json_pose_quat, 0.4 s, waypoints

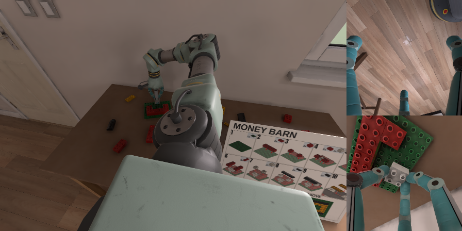R 273 -696 813, 0 0 -100, 34 -94 0, 23, tips 0 -36 147, 9 7 147, -8 7 146. L 50 606 1049, 0 0 -100, 0 -100 0, 142, tips 0 82 147, 71 -41 147, -71 -41 147. Base. Head -78 47. Camera 40 -79 1364, 14 -66 -73, -98 -21 0
{"right": {"position": [0.273, -0.696, 0.813], "rotation": [0.001, 0.985, 0.175, 0.001], "gripper": 0.023, "thumb": [0.000, -0.036, 0.147], "index": [0.009, 0.007, 0.147], "middle": [-0.008, 0.007, 0.146]}, "left": {"position": [0.050, 0.606, 1.049], "rotation": [0.000, -1.000, 0.001, 0.001], "gripper": 0.142, "thumb": [0.000, 0.082, 0.147], "index": [0.071, -0.041, 0.147], "middle": [-0.071, -0.041, 0.147]}, "base": [0.000, 0.000, 0.000], "head": [-1.357, 0.824]}

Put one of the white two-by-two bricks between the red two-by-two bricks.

{"right": {"position": [0.274, -0.694, 0.810], "gripper": 0.008, "thumb": [0.000, -0.026, 0.144], "index": [0.006, 0.000, 0.144], "middle": [-0.007, 0.001, 0.144]}}
